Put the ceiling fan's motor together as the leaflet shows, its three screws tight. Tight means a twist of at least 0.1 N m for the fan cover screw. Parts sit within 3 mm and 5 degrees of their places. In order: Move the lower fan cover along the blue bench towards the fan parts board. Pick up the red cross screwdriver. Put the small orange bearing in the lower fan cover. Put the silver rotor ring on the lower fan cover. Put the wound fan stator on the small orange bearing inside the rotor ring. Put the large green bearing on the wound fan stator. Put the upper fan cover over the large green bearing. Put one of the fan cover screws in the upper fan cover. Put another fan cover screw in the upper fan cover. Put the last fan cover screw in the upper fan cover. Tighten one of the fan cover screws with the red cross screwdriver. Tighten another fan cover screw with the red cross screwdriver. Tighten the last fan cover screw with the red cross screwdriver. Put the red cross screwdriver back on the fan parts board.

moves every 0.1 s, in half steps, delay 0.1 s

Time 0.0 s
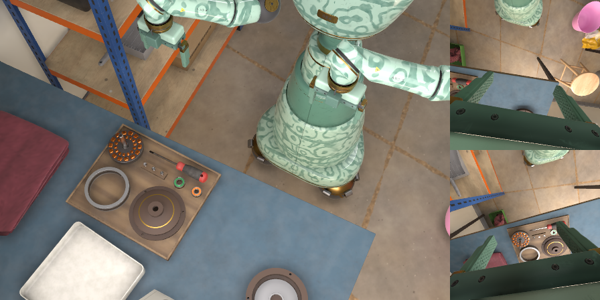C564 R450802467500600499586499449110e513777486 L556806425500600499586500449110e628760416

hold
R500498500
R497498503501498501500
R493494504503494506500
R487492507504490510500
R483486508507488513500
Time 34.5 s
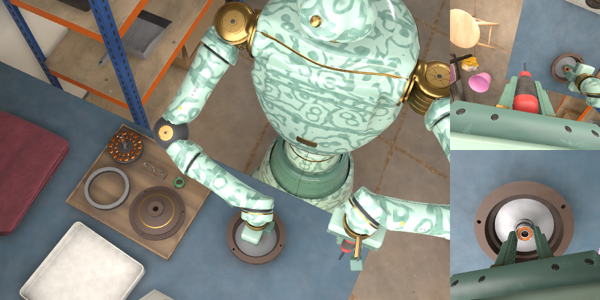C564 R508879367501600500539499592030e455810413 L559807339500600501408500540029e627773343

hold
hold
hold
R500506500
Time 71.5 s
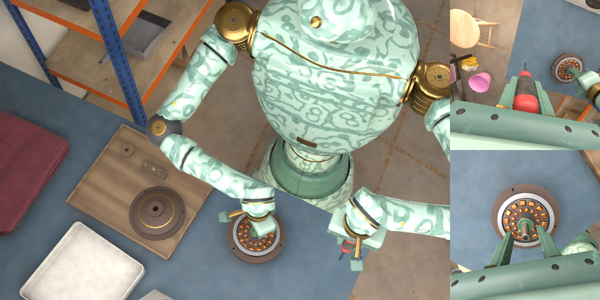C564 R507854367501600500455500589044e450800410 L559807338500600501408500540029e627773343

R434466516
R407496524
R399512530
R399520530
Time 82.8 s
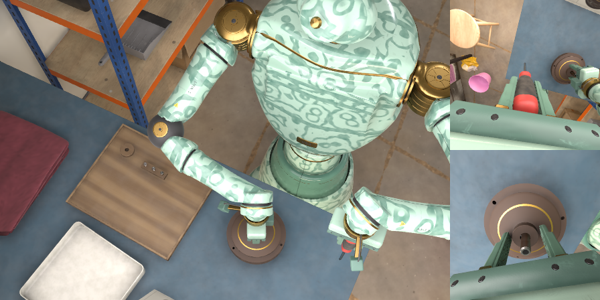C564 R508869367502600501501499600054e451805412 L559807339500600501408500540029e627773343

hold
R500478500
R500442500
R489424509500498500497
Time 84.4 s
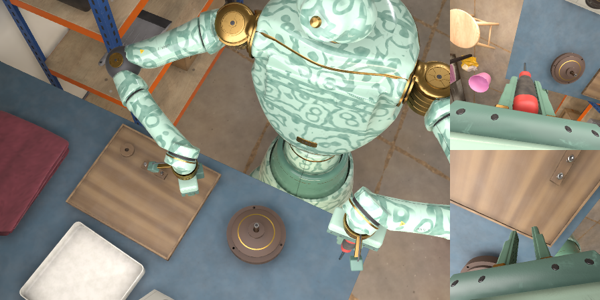C564 R455867403501600501478499598021e422795462 L559807339500600501408500540029e627773343

R410522567500488500500
R417530559500490500497
R434538546500492500500
R458534530
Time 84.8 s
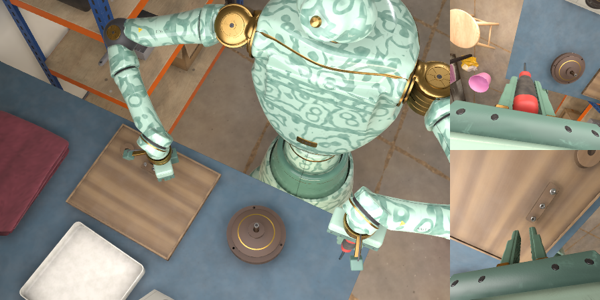C564 R440873413502600501472499596018e421790476 L559807339500600501408500540029e627773343

R481518515500498503500
hold
hold
hold
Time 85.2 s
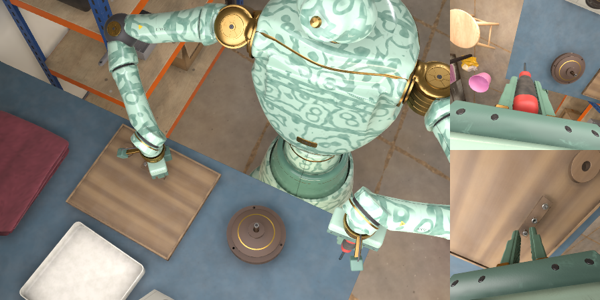C564 R438875415501600501471499596018e421789478 L559807339500600501408500540029e627773343

hold
hold
R502498499
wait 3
R500510500
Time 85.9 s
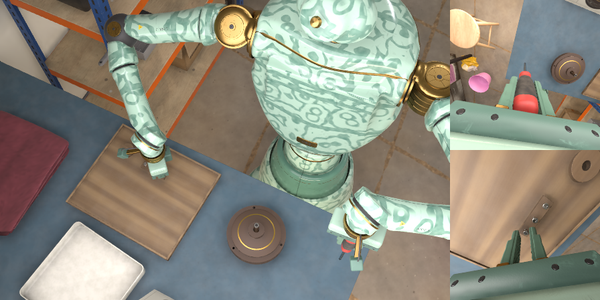C564 R438875415501600501471499596018e421790478 L559807339500600501408500540029e627773343

R500520500
R501518502
hold
hold
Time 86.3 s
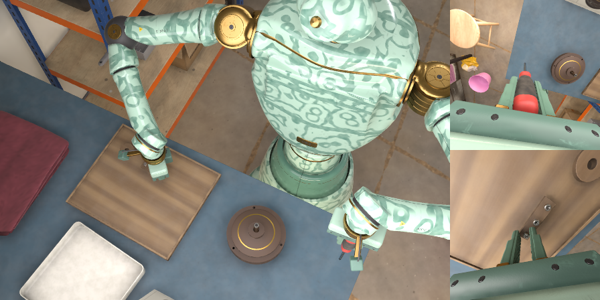C564 R438878415501600501471499596018e422791477 L559807339500600501408500540029e627773343

hold
R497498502
hold
R497498502
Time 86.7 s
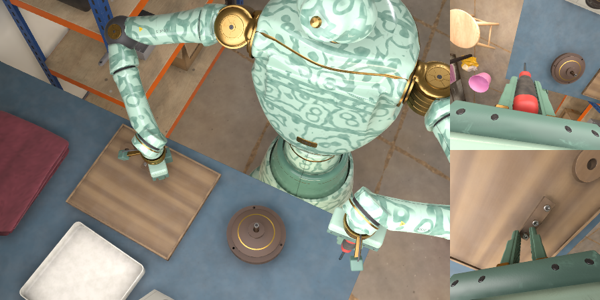C564 R438878415501600501471499596018e422791477 L559807339500600501408500540029e627773343

hold
R500500500
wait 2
R502498499
hold
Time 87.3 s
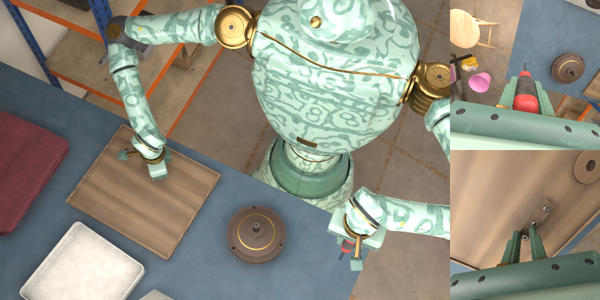C564 R438878415501600501471499596018e422791477 L559807339500600501408500540029e627773343

hold
hold
R500500500500500500482
hold
hold
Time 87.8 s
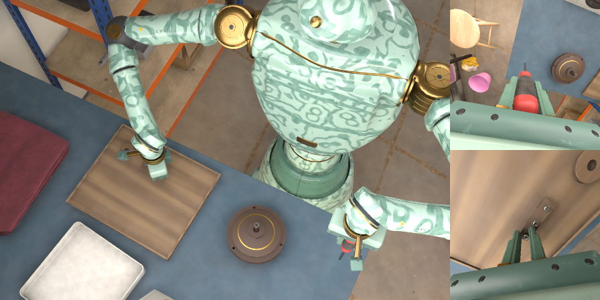C564 R438878415501600501471499596010e422791477 L559807339500600501408500540029e627773343

hold
R501490502
R501476502
R500472500
hold
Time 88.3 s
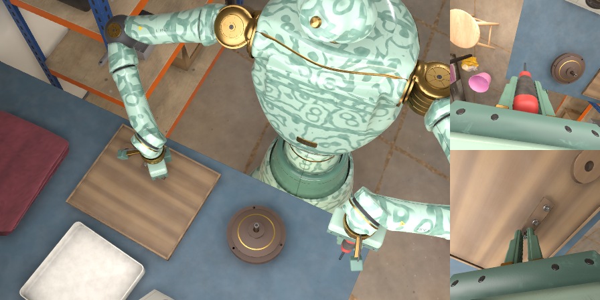C564 R438874415501600501471499596010e421789478 L559807339500600501408500540029e627773343

hold
hold
R515472486500498500500
R533450467500494500500
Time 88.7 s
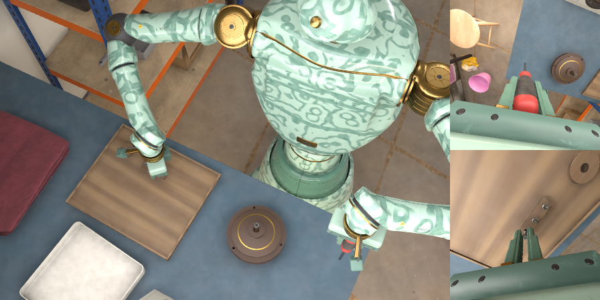C564 R438874414501600501471499596010e421789477 L559807339500600501408500540029e627773343

R551458445500492500500
R562480430502490499500
R567492423500490500500
R570496424500488500500e512528407
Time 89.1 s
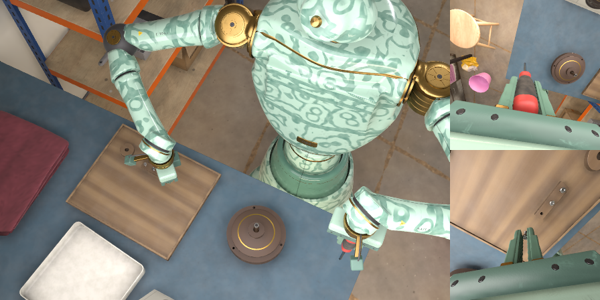C564 R450866400501600502465499594010e422794464 L559807338500600501408500540029e627773343

R570494424500488500500
R570490424499490498500
R571490425497490500500
R570490426498488501500
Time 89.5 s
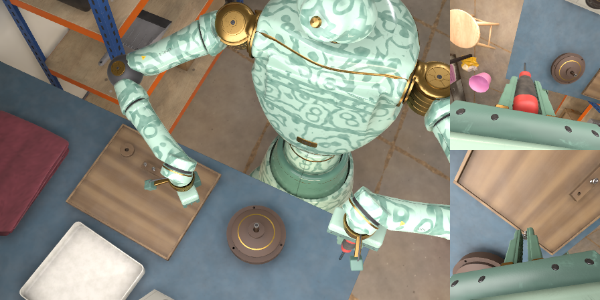C564 R463865386501600502458499591010e427799444 L559807339500600501408500540029e627773343

R568492425500488500500
R568496425499490498500
R568494425497490500500
R565494427498488501500
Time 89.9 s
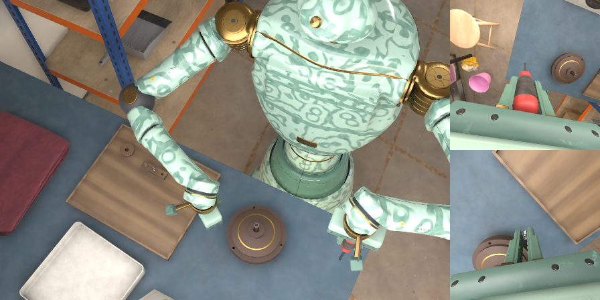C564 R480864368501600502450499587010e437801425 L559807338500600501408500540029e627773343

R562500432498490501500
R556510445499492498500
R533524467499494498500
R512532486
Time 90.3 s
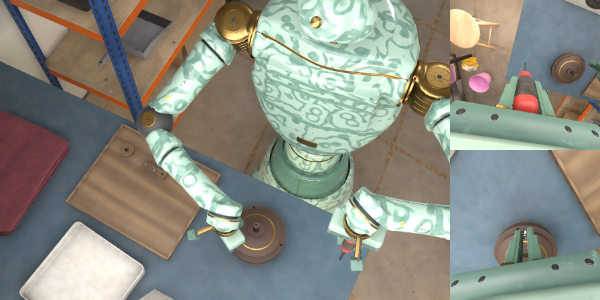C564 R490865357501600502445498583010e448803414 L559807338500600501408500540029e627773343

R500524497
R498508501
hold
hold
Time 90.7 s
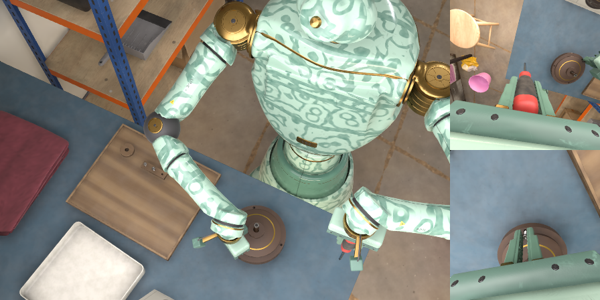C564 R490869356501600502444499583010e449805414 L559807339500600501408500540029e627773343

hold
hold
hold
R500500503
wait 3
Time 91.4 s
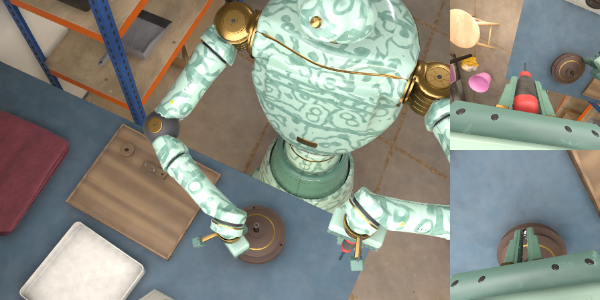C564 R490869356501600502444499583010e449805414 L559807339500600501408500540029e627773343

R502502499
R502504496
hold
R500502497
R500504500
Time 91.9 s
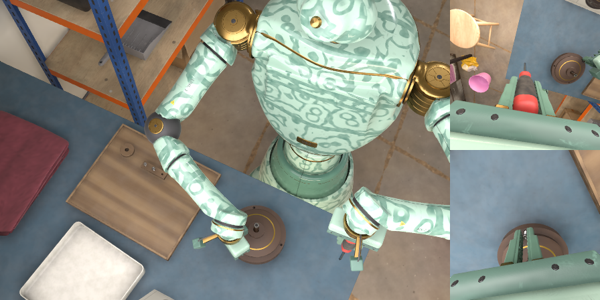C564 R491870356501600502444499583010e450805414 L559807338500600501408500540029e627773343

R500506500
R500504500
hold
hold
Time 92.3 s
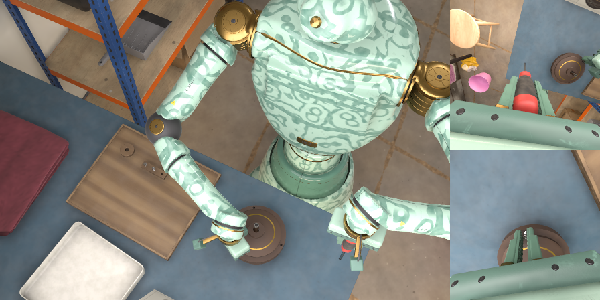C564 R491871355501600502444499583010e450806414 L559807339500600501408500540029e627773343

hold
R498502501
R500506500
R500508500
R503506500
hold
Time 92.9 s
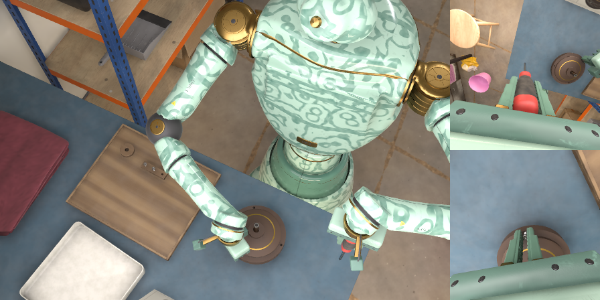C564 R490872355501600502444499583010e450806414 L559807339500600501408500540029e627773343

hold
R501500502
R501496502
hold
R501498502
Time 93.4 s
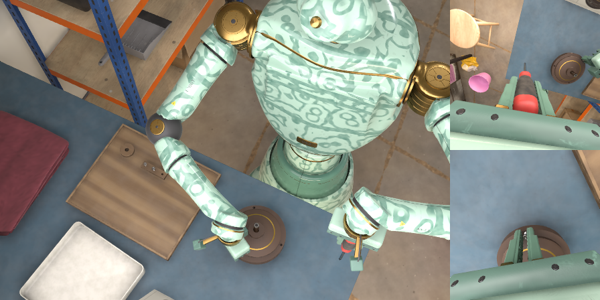C564 R491871355501600502444499583010e450806414 L559807338500600501408500540029e627773343

R501504502
R501506502
R500504500
hold
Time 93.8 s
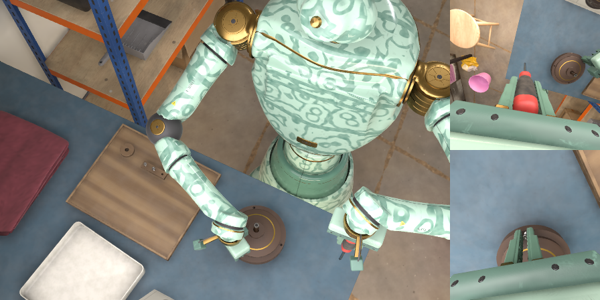C564 R491872356501600502444499583010e450807414 L559807339500600501408500540029e627773343

hold
R501504502
R501510502498500501515
R501508502498500501507
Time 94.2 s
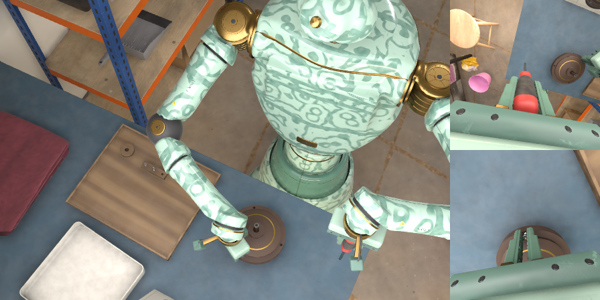C564 R491873356501600502444499583010e451807414 L559807339500600501408500540029e627773343

hold
R500500500
R498494501
R494466505
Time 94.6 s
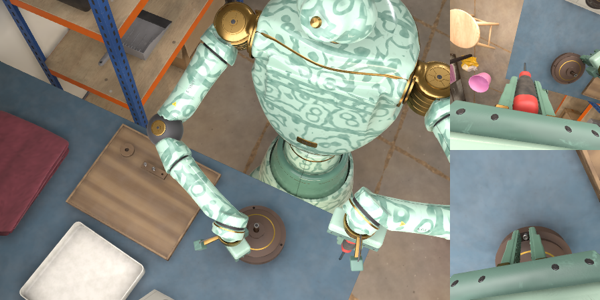C564 R491874356500600501444499583017e450807414 L559807339500600501408500540029e627773343

R484440515500502500500
R462450539500510500500
R443478564502516499500
R430498576502518499500
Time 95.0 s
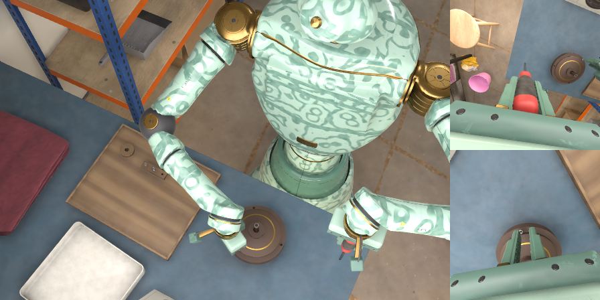C564 R485865361500600501448500586017e441802421 L559807338500600501408500540029e627773343

R428504580502520499500
R429508582500520500500
R432510582501518502500
R431510581503518500500
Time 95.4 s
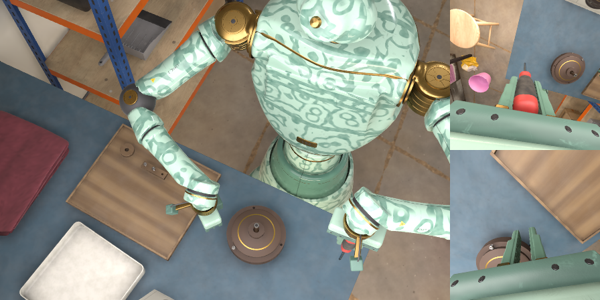C564 R471866377501600500460500592017e429800439 L559807339500600501408500540029e627773343

R427510579503520500500
R427510579502520499500
R428512580500518500500
R430512579500518500500
